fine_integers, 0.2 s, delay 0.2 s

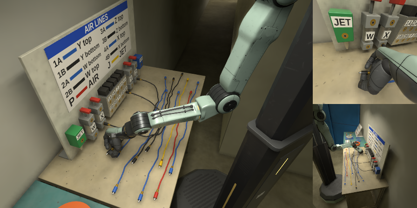R 264 530 0, -13 43 -89, 99 9 -10, 10, tips 23 36 129, 23 77 130, 8 52 89, -14 48 80. Base. Camera -316 602 762, 66 -36 -66, -48 -88 0
26384,53047,-35,-18552,-19879,-3180,998,2340,3555,12875,2346,7681,12995,827,5244,8903,-1367,4838,7972,0,0,0

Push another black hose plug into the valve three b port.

26285,52846,-428,-18566,-19922,-3192,724,2136,3854,12874,2344,7391,13103,826,5250,8919,-1364,4837,7982,17,0,5
